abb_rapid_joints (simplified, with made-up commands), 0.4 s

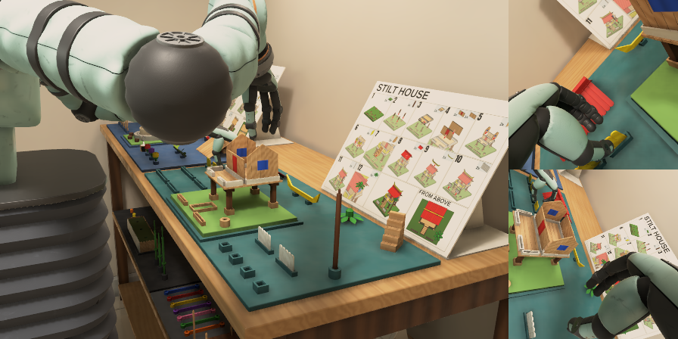R joints 41 70 -30 131 91 -83 51, 410 -191 228, 1 1 -100, 80 60 1, 40, tips 13 13 104, 18 66 105, 3 65 106. L joints 31 40 -39 108 44 -88 78, 495 178 59, 5 0 -100, -100 2 -5, 22, tips 13 -22 104, 18 -57 105, 4 -57 105. Torso joints 304. Base. Camera 77 -902 388, 40 87 -28, 91 -41 0
T_ROB_R: MoveAbsJ [41.2,69.5,-29.8,131.5,91.2,-82.9,51.1], v10, fine, tool0;
T_ROB_R: g_MoveTo 40.2;
T_ROB_R: Set_thumb [12.8,12.7,104.3];
T_ROB_R: Set_index [17.8,65.6,105.3];
T_ROB_R: Set_middle [3.3,65.4,105.6];
T_ROB_L: MoveAbsJ [31.1,39.7,-39.2,108.3,43.6,-88.4,78.1], v10, fine, tool0;
T_ROB_L: g_MoveTo 21.6;
T_ROB_L: Set_thumb [12.6,-22.5,104.1];
T_ROB_L: Set_index [18.0,-56.6,105.1];
T_ROB_L: Set_middle [3.9,-56.7,105.4];
Set_torso [304.0];
Set_base [0.0,0.0,0.0];

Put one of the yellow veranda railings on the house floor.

T_ROB_R: g_MoveTo 40.5;
T_ROB_R: Set_thumb [12.8,12.5,104.3];
T_ROB_R: Set_index [17.8,65.3,105.3];
T_ROB_R: Set_middle [3.4,65.5,105.5];
T_ROB_L: MoveAbsJ [30.3,38.7,-40.0,106.5,41.1,-86.6,78.1], v40, fine, tool0;
T_ROB_L: g_MoveTo 21.8;
T_ROB_L: Set_thumb [12.8,-23.1,104.1];
T_ROB_L: Set_index [18.0,-56.1,105.1];
T_ROB_L: Set_middle [3.9,-56.3,105.4];
Set_base [0.0,0.1,0.0];
